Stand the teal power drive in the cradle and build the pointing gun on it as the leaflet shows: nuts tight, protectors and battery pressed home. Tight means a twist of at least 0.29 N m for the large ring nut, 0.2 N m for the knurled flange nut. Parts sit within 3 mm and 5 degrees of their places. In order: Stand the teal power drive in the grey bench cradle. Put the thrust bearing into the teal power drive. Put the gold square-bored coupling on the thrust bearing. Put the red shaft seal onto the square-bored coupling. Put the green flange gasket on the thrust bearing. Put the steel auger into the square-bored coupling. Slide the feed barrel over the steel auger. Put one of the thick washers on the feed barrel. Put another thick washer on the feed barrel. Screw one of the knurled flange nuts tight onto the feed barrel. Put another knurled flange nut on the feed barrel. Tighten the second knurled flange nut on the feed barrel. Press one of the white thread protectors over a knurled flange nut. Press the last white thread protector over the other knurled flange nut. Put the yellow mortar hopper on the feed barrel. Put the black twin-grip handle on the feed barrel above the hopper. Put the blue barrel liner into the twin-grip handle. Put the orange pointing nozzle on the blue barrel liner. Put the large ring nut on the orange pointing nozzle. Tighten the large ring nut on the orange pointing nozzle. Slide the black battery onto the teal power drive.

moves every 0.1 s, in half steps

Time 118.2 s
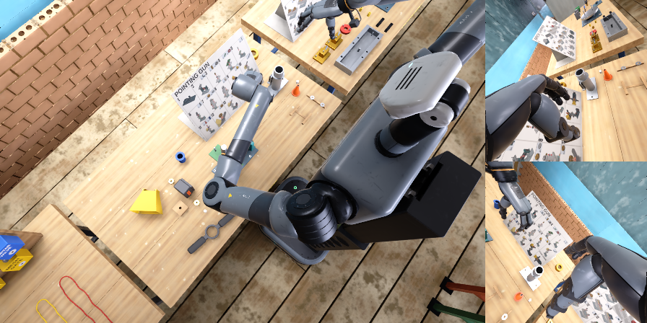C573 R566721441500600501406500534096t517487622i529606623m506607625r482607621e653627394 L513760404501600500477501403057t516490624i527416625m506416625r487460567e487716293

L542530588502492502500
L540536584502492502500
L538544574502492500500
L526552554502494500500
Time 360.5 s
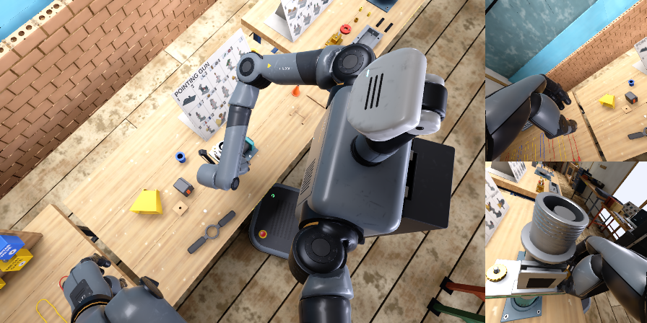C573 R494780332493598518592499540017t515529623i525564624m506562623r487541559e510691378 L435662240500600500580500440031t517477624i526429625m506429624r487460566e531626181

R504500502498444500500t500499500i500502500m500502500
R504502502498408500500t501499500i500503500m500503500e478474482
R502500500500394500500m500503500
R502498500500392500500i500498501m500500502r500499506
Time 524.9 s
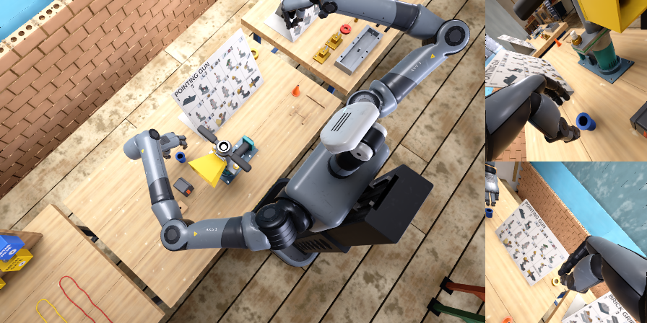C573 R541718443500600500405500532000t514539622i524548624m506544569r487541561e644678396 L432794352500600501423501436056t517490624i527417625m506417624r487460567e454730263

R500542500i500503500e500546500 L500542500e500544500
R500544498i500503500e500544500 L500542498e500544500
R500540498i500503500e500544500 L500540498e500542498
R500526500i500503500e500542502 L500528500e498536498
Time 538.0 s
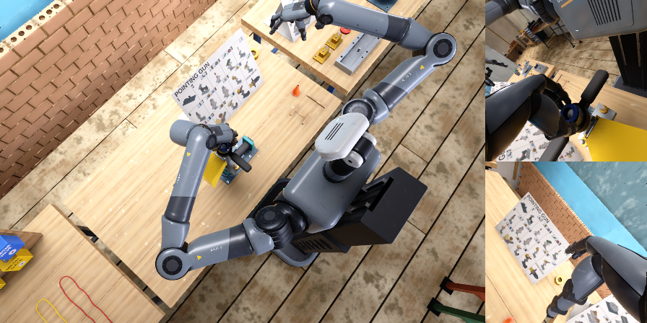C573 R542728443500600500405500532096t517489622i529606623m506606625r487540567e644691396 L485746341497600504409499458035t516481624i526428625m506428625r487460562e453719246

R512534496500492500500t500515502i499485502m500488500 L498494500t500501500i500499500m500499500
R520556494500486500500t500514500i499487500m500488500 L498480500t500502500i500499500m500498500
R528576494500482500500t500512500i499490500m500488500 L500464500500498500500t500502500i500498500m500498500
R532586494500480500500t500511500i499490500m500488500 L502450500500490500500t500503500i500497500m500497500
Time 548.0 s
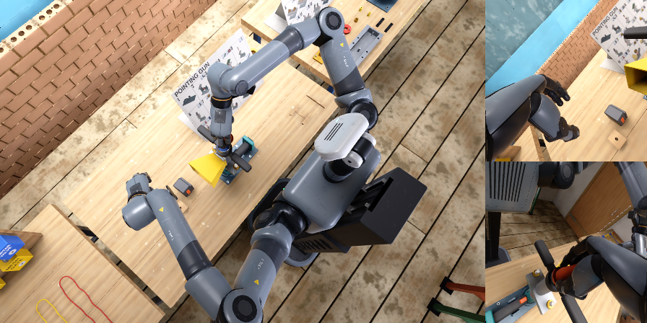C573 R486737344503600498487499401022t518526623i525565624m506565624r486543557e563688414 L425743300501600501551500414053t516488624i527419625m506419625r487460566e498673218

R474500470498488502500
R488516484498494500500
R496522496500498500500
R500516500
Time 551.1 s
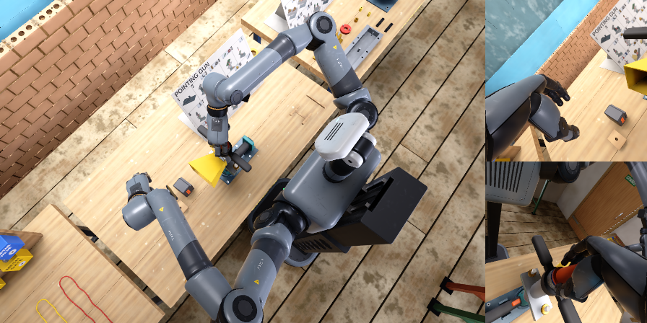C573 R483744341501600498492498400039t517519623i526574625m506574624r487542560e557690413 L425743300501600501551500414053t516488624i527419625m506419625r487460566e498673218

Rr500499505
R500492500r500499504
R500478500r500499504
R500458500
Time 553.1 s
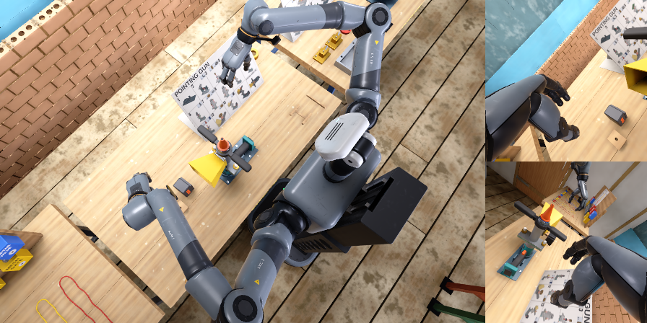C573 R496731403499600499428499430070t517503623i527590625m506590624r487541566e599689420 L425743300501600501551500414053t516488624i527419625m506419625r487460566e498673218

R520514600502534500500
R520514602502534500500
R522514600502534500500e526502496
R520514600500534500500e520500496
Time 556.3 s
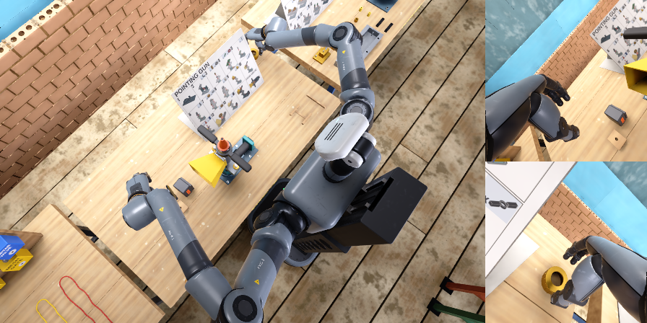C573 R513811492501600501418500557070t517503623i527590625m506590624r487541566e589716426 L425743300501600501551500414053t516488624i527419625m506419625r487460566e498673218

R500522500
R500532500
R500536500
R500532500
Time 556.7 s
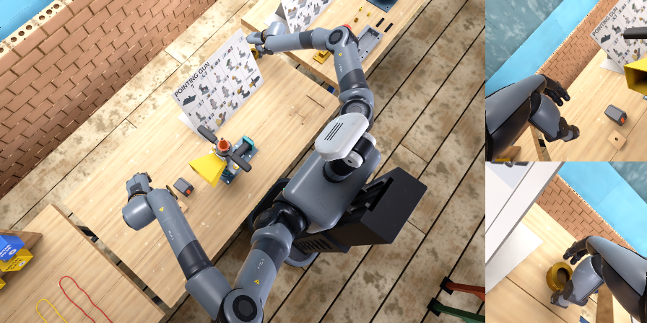C573 R513818492501600501418500557070t517503623i527590625m506590624r487541566e587720426 L425743300501600501551500414053t516488624i527419625m506419625r487460566e498673218

R500522502
hold
hold
hold
Rt500505500i500497500m500497500
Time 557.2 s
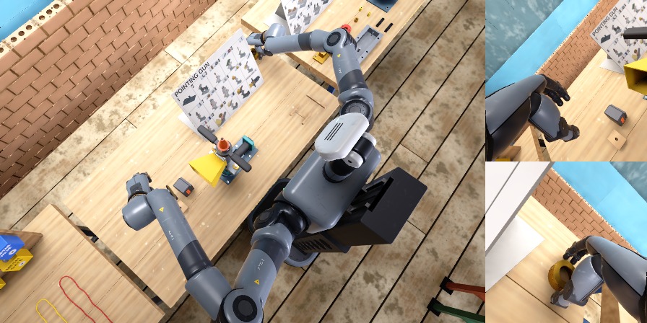C573 R512820492501600501418500557070t517504623i527590625m506590624r487541566e586723426 L425743300501600501551500414053t516488624i527419625m506419625r487460566e498673218

Rt500507500i500495500m500495500
Ri500495500m500495500
Rt500505500i500495500m500495500
Rt500505500i500495500m500495500
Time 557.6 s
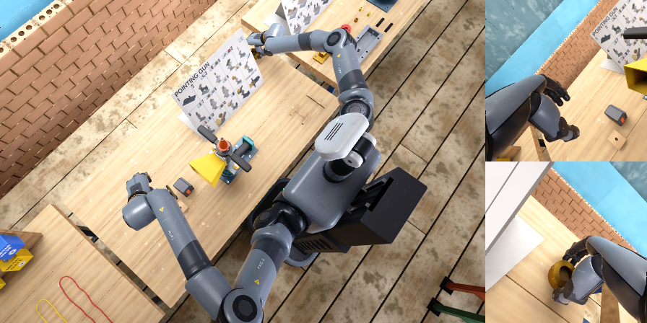C573 R513820492501600501418500557056t517511623i527583625m506584624r487541566e586723426 L425743300501600501551500414053t516488624i527419625m506419625r487460566e498673218

Ri500495500m500495500
Rt500504500i500495500m500495500
Rt500499500i500499500m500500501
Rt501509500i500496500m500496500r500500499
Rt501520497i499492499m500492498r500500497
Rt502527495i499488498m500487496
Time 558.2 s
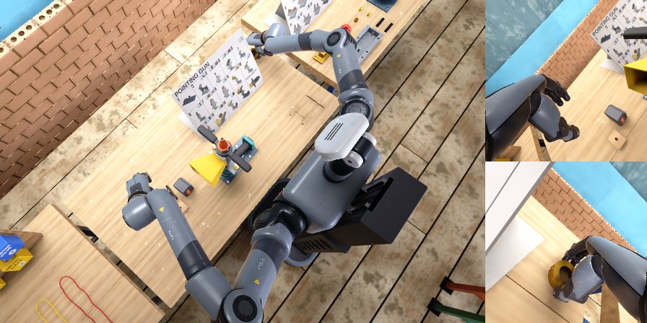C573 R513820492501600501418500557049t517515623i527580625m506580625r487541564e586723426 L425743300501600501551500414053t516488624i527419625m506419625r487460566e498673218

Ri499488498r500500497
R500500500t502527494i499486498m500486496r500500497
hold
Rm500486497r500500497
R500498500
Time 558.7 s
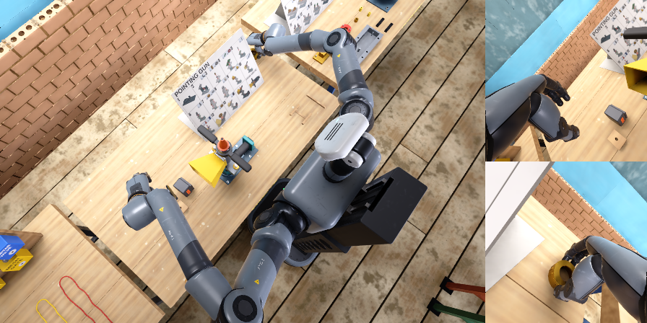C573 R513820492501600501418500557048t517515623i526579624m506580624r487541561e586723426 L425743300501600501551500414053t516488624i527419625m506419625r487460566e498673218

R500484500r500501497e500482500
R500464500
R498434500
R500412498500498500500r500501498
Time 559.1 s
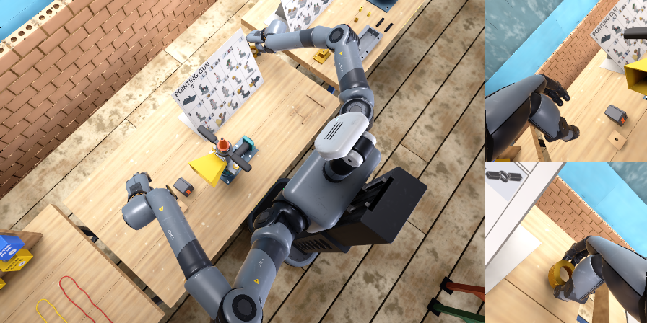C573 R513813492501600501418500557048t516515623i526579624m506580625r487542558e588717426 L425743300501600501551500414053t516488624i527419625m506419625r487460566e498673218

R500396500500496500500
R500392498500494500500
R500390498e532450492
R500390498498496500500e526452490
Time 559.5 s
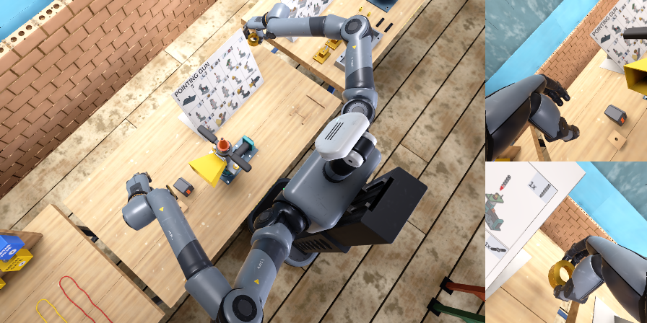C573 R513790492500600502416499554048t516515623i526579624m506580625r486543556e596706425 L426743300501600501551500414053t516488624i527419625m506419625r487460566e498673218

R498390498498494500500
R498390496
R498392488500496500500
R496394478500494500500
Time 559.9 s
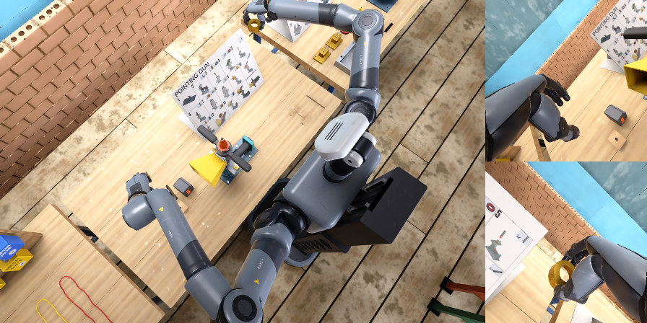C573 R513767491500600501414500552048t516515623i526579624m506580625r486543556e602699423 L425743300501600501551500414053t516488624i527419625m506419625r487460566e498673218

R490404458500492498500
R486416438498490498500e526468484
R482434420498490500500e528472484
R480450406500492500500
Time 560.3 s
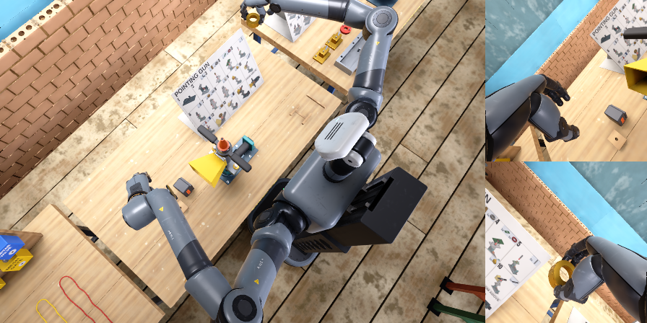C573 R510749478500600501411500546048t516515623i526579624m506580625r486543556e608692420 L425743300501600501551500414053t516488624i527419625m506419625r487460566e498673218

R480466400500492500500
R480474398498492500500
R478478398498492500500
R478476398500490500500
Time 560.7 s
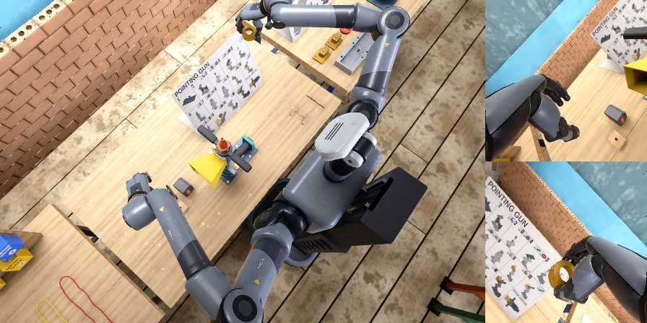C573 R506743456500600501409500541048t516515623i526579624m506580625r486543556e614691418 L425743300501600501551500414053t516488624i527419625m506419625r487460566e498673218

R478476396500490500500
R478476396498492500500
R480478398498492500500e496482494
R478476398500490500500
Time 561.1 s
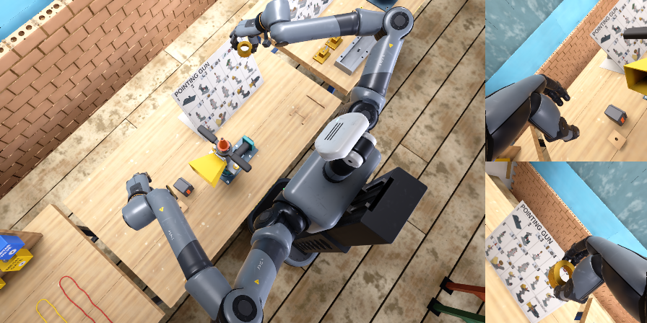C573 R501738433500600501406500535048t516515623i526579624m506580625r486543556e615688416 L425743300501600501551500414053t516488624i527419625m506419625r487460566e498673218

R478476396500490500500
R480478396498492500500
R480476398498492500500
R478476398500490500500
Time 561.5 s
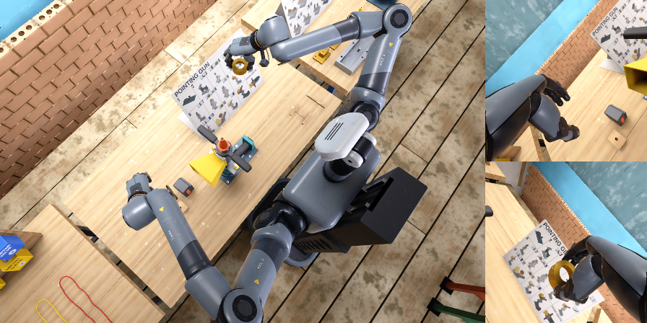C573 R497733410500600501404500528048t516515623i526579624m506580625r486543556e611685416 L425743300501600501551500414053t516488624i527419625m506419625r487460566e498673218

R478476398500490500500
R478478398500492500500e458470496
R480478398500492500500
R480476398498490500500
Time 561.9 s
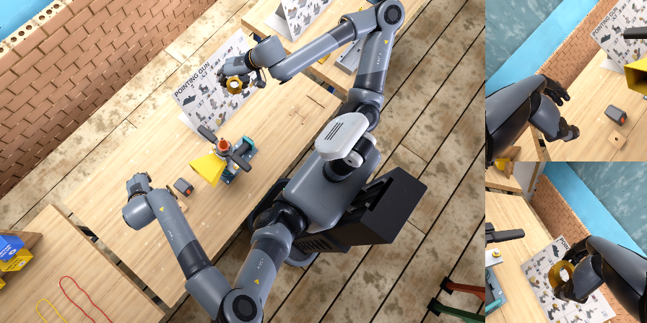C573 R492728388500600502402500522048t516515623i526579624m506580625r486543556e602679416 L425743300501600501551500414053t516488624i527419625m506419625r487460566e498673218

R480476396498490500500
R478476398500492500500
R478476398500492500500e438462476
R480476398500492500500e438460470
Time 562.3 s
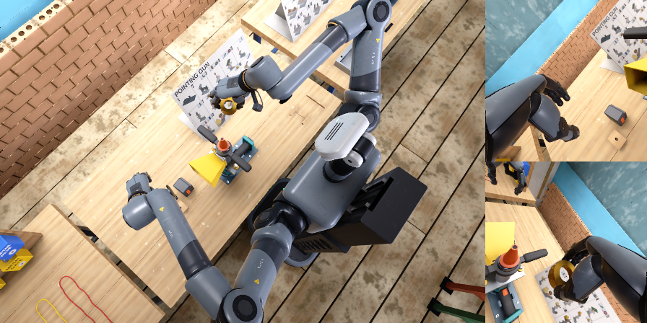C573 R488723365500600502401500516048t516515623i526579624m506580625r486543556e589672412 L425743300501600501551500414053t516488624i527419625m506419625r487460566e498673218

R480476400500492500500e440464470
R482480408498492500500e442470468
R486492424498492500500
R490506444500494502500
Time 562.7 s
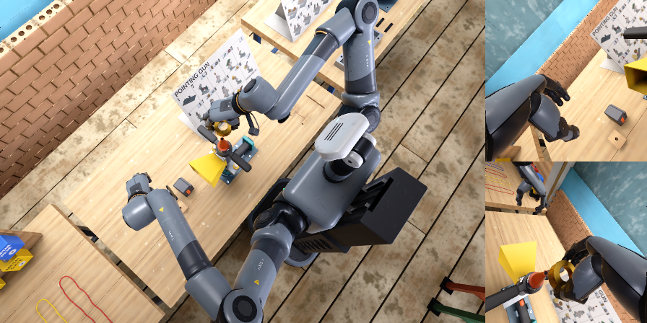C573 R484720345501600502400501510048t516515623i526579624m506580625r486543556e576665405 L425743300501600501551500414053t516488624i527419625m506419625r487460566e498673218

R494536468
R498564488
R500574498e478516506
R500570500e480516506
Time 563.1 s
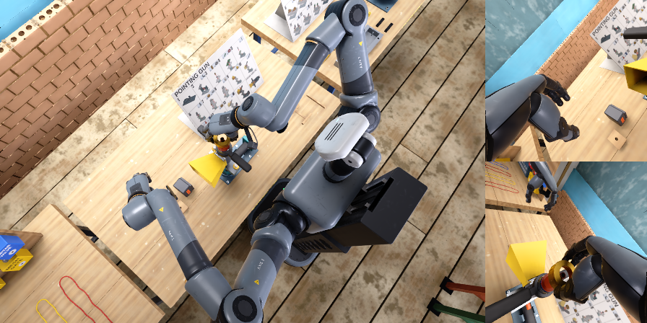C573 R483732341500600502400500509048t516515623i526579624m506580625r486543556e570667405 L425743300501600501551500414053t516488624i527419625m506419625r487460566e498673218

R500552500e484516506
R502534498e490512506
R502514500t504527494e496506504
Re500500502
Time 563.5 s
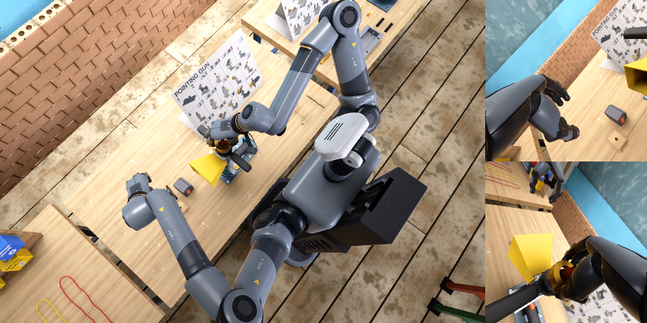C573 R483740341500600502400500509048t517515623i526579624m506580625r486543556e567670405 L425743300501600501551500414053t516488624i527419625m506419625r487460566e498673218

R500498502
hold
R500500500
R502504500500500498500
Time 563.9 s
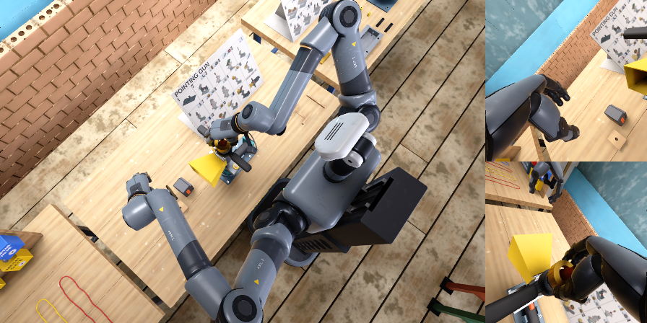C573 R483740341500600502400500509048t518515624i526579624m506580625r486543556e567670406 L425743300501600501551500414053t516488624i527419625m506419625r487460566e498673218

R502508500
R500508500
R500508500
R502510500t501527494m500486496
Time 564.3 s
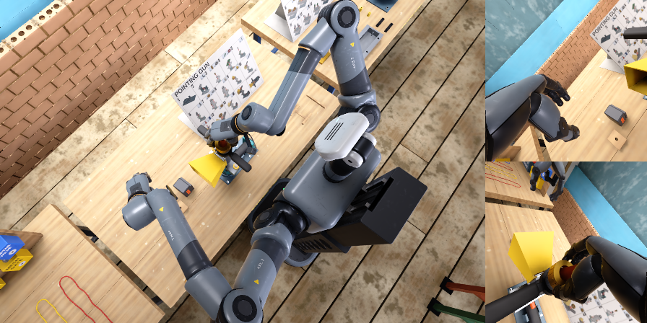C573 R483742341501600502400500509048t518515624i526579624m506580625r486543556e566670406 L425743300501600501551500414053t516488624i527419625m506419625r487460566e498673218

R502510500
R500510500
R500508500
R500508500
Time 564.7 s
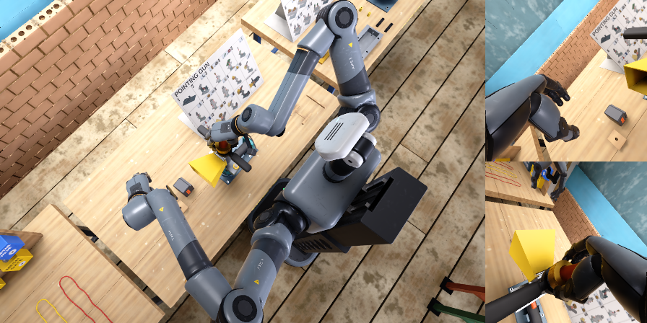C573 R483745341501600502400500509048t517515623i526579624m506580625r486543556e565671406 L425743300501600501551500414053t516488624i527419625m506419625r487460566e498673218

R500508500
R500498500
R500498502
hold
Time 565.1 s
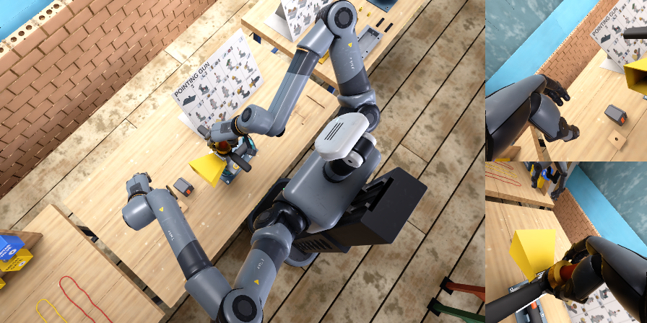C573 R483745341501600502400501509048t517515623i526579624m506580624r486543556e565672406 L425743300501600501551500414053t516488624i527419625m506419625r487460566e498673218

hold
hold
hold
R500500500500540500500
R500500500500580500500t502523496i499488499m500488497e452468446
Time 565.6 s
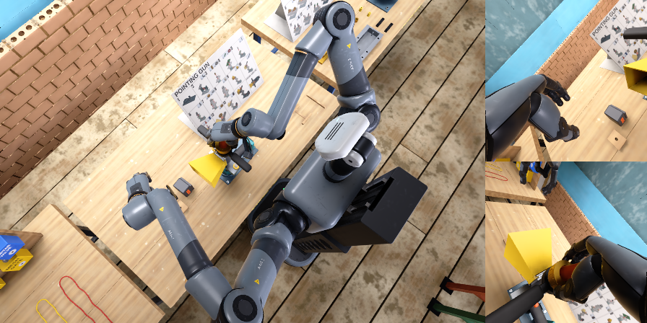C573 R483745341501600501404501529048t517515623i526579625m506580624r486543556e563671404 L426743300501600501551500414053t516488624i527419625m506419625r487460566e498673218

R498500500500592500500t502520497i499490499m500489498
R500500500500590500500t502519497m500490498
R500500500500588500500t502518497i500492499e446478426
R500500500502588500500t502517497m500491498
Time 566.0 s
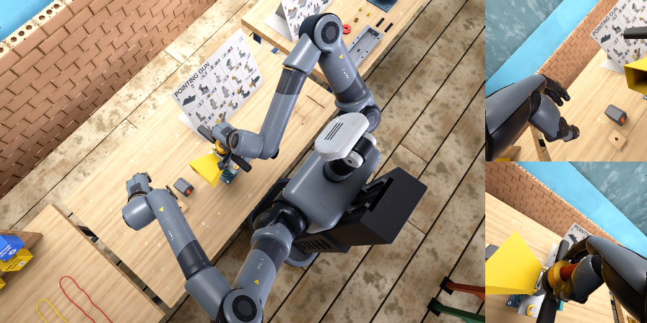C573 R483744341501600500444500583049t517514624i526579625m506580625r486543556e552665390 L425743300501600501551500414053t516488624i527419625m506419625r487460566e498673218

R500500500502588500500t502516498
R500500500500586498500i500493499m500492498
R500500500500586498500t501515498e466498436
R500502500500580500500t501511499i500494500m500494499e482480420
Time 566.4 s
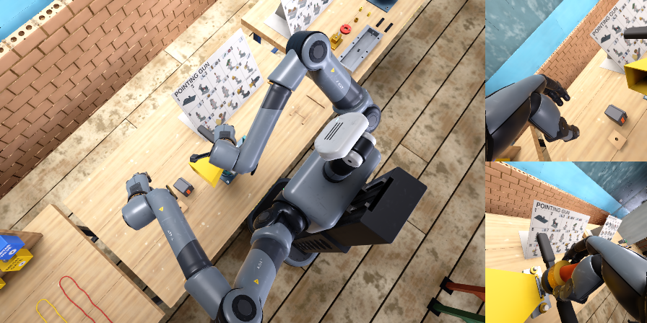C573 R483745341501600500507500600049t517514624i526579624m506580624r486543556e543664376 L425743300501600501551500414053t516488624i527419625m506419625r487460566e498673218

R502502500502548502500t500504500i500498500m500498500
R502500500t501500500i500501500m500501500e502492480
R500502502500498502500t500499500i500501500m500501500
R500502502500488500500t500498500i500502500m500502500
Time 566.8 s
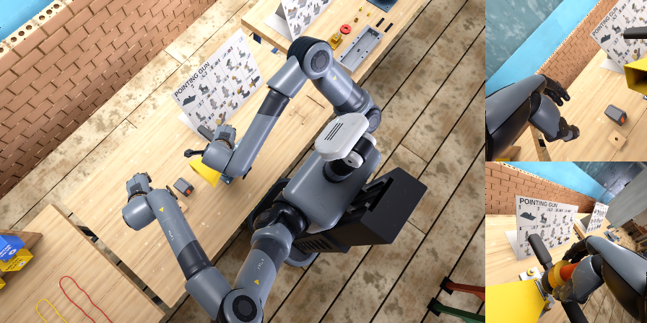C573 R483745341500600501519499598053t517512624i527581625m506582625r486543556e542661368 L425743300501600501551500414053t516488624i527419625m506419625r487460566e498673218

R500500502500450500500t500498500i500502500m500502500
R500500500500412500500t500494500i500505500m500505500r500499502
R502498500500396500500m500503500r500499505e550486564
R504498500498390500500t500497500m500502500r500499505
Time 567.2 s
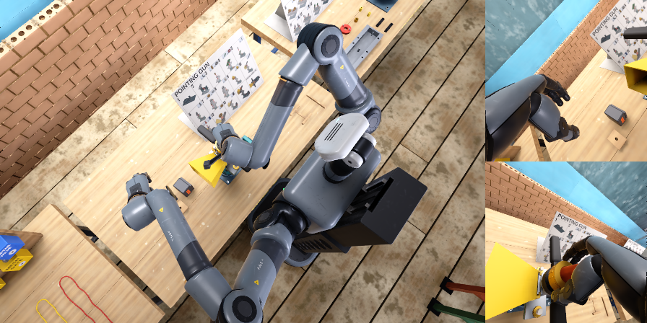C573 R483745341500600501456499590062t517507624i527585625m506586625r487541560e549659377 L425743300501600501551500414053t516488624i527419625m506419625r487460566e498673218

R502500500498390500500r500499506e562506586
R500500500498390502500t500503500i500497500m500497500r500499506
R502500498498390502500t500505500i500495500m500495500
R504500500500398502500t500505500m500495500e560536578
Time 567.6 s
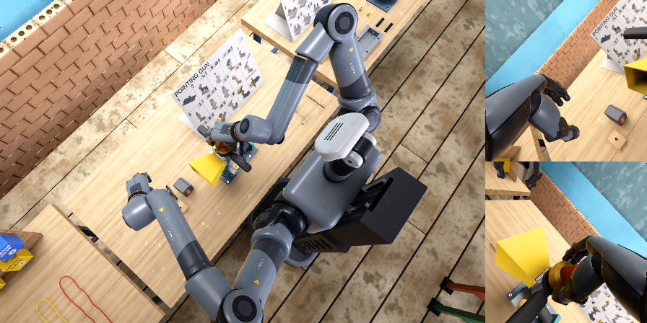C573 R483745341501600501404500529056t517510624i527582625m506582625r487540566e562664397 L425743300501600501551500414053t516488624i527419625m506419625r487460566e498673218

R502500502500438502500t500505500i500496500m500496500r500500501
Rt500501500i500499500m500499500
R500500498500500500500t500505500i500497500m500497500r500500499
R498500498500512500500t500510499i500495500m500495499r500500497
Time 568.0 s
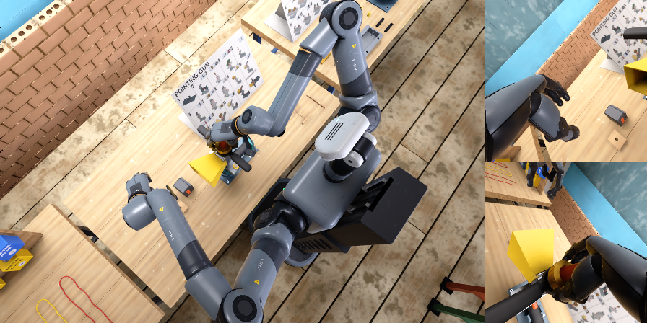C573 R483745341500600501401500514052t517512624i527580625m506580625r487540566e566666402 L425743300501600501551500414053t516488624i527419625m506419625r487460566e498673218

R500500500498548500500t501513499i500494500m500494499
R500500500498588500500r500500497e450468434
R498500500500606500500t501512499i500493499m500493499r500500497
R498500500502608498500t501510499i500495499m500494499r500500497e438474408
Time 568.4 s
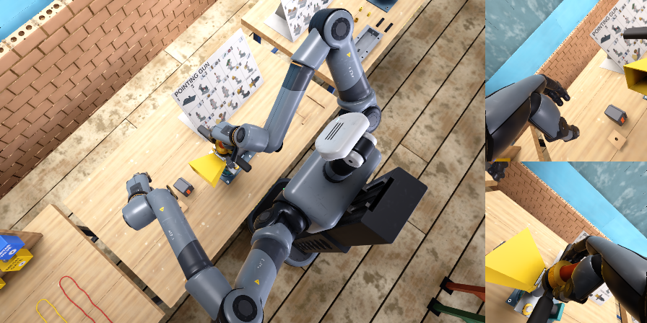C573 R483745341500600500430500571050t516513624i526579625m506579625r487540562e557661390 L425743300501600501551500414053t516488624i527419625m506419625r487460566e498673218

R498500500502608498500t501507499i500496499m500495499r500500497
R500500502502608500500t502506500i500498500m500496500r500500497
R500500502500608500500t502505500m500497500r500501498e448508428
R500500500500600500500t501504500i500499500m500498500r500501500
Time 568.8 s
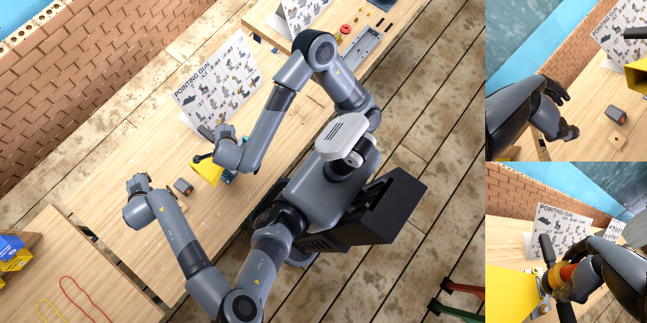C573 R483745341499600500504500600051t517512624i526579625m506579625r487541559e545660373 L425743300501600501551500414053t516488624i527419625m506419625r487460566e498673218

R500500498502560498500t500502500m500499500r500500501
R500500500500518498500t499500500i500500499m500500499
R502500500498498500500t499498500i500501500m500501500
R502498500500488500500t500498500i500502500m500502500
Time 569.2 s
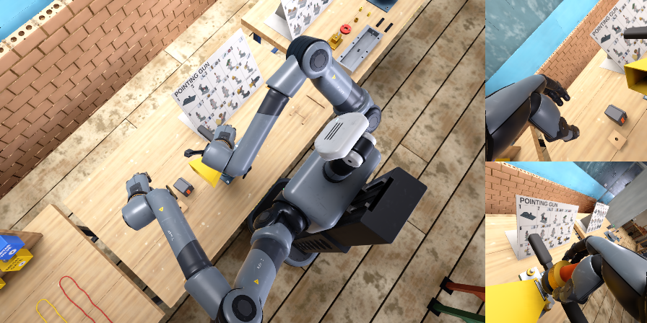C573 R483745341500600501518499598053t516511624i527580624m506581625r487541560e542662369 L425743300501600501551500414053t516488624i527419625m506419625r487460566e498673218

R500498500500452500500t500497500i500503500m500503500
R500500498500412500500t500495500i500505500m500505500r500500501
R502500500500394500500t500497500r500499504e552486564
R502500502498392500500r500499505
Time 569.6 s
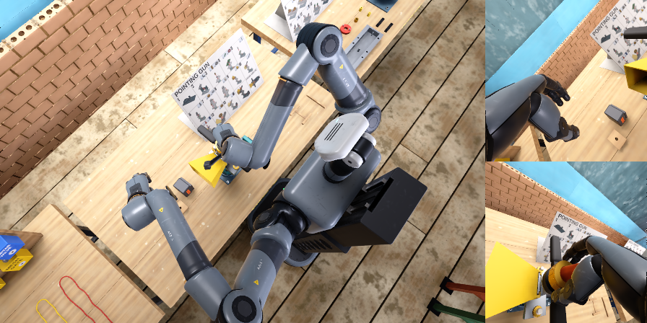C573 R483745341501600501456499590062t516507624i527585625m506586625r487540562e549660378 L425743300501600501551500414053t516488624i527419625m506419625r487460566e498673218

R502500500498392500500r500500505e562508586
R502500500498390502500t501503500i500497500m500497500r500500504
R502500500498390500500t501505500i499495500m500495500e566532592
R502500500498398500500i500495500m500495500r500500501
